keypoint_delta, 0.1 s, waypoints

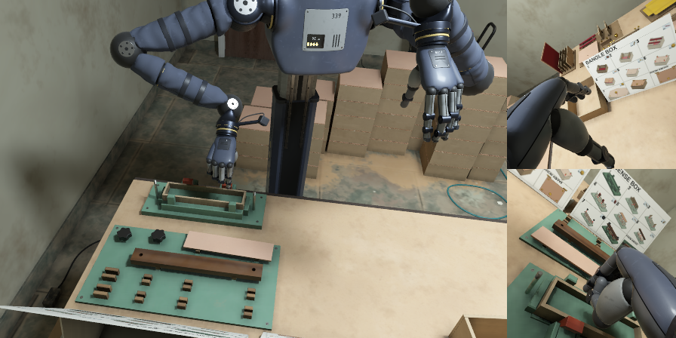R -47 796 867, 0 98 -22, -14 -22 -97, 0, tips 21 44 80, 17 48 124, 6 44 74, -10 40 66, -22 39 60. L 338 439 684, 0 100 0, -14 0 99, 96, tips 15 12 123, 21 -106 124, 4 -106 125, -13 -107 122, -28 -104 102. Base. Camera 902, 2 65 76, 100 -3 0

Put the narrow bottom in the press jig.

R505501442501501507500502507t501501501i500501500m500500501r500500500l500499500 L500500500 B500500500
